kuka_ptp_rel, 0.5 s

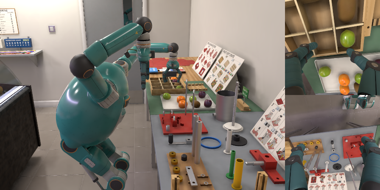R joints 70 135 1 109 144 -112 -55, 288 -350 307, 0 0 -100, 0 100 0, 126, tips 0 -75 146, 12 74 147, -12 74 147. L joints 115 103 -71 110 -73 95 30, 452 381 98, -1 0 -100, 99 -11 -1, 73, tips 0 42 145, 12 -42 147, -12 -54 147. Torso joints 336. Base. Camera 346 -1449 629, -6 94 -33, 100 5 -2

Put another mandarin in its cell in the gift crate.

R: PTP_REL {A1 0.07, A2 -0.05, A3 -0.07, A4 0.13, A5 -0.01, A6 0.05, A7 0.07}
L: PTP_REL {A1 4.72, A2 -17.30, A3 -0.01, A4 0.32, A5 -0.54, A6 0.52, A7 13.41}
L: GRIP(75.4)
L: SET_middle({middle_x 0.0, middle_y -3.2, middle_z -1.3})
